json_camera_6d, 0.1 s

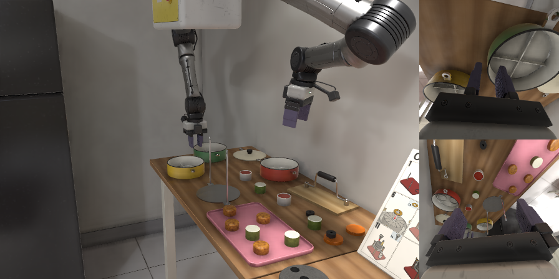R 255 -61 1143, -11 93 34, -52 24 -82, 94. L -62 19 1708, 1 96 27, 93 -11 34, 28. Base. Camera 562, -1 -96 -27
{"right": {"position": [0.255, -0.061, 1.143], "rotation": [0.848, 0.264, -0.459, -0.518, 0.237, -0.822], "gripper": 0.094}, "left": {"position": [-0.062, 0.019, 1.708], "rotation": [-0.359, -0.248, 0.900, 0.933, -0.105, 0.344], "gripper": 0.028}, "base": [0.000, 0.000, 0.000]}

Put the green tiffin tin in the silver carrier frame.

{"right": {"position": [0.254, -0.061, 1.142], "rotation": [0.848, 0.264, -0.459, -0.518, 0.237, -0.822], "gripper": 0.094}, "left": {"position": [-0.066, 0.040, 1.719], "rotation": [-0.360, -0.249, 0.899, 0.933, -0.105, 0.344], "gripper": 0.028}, "base": [0.000, 0.000, 0.000]}
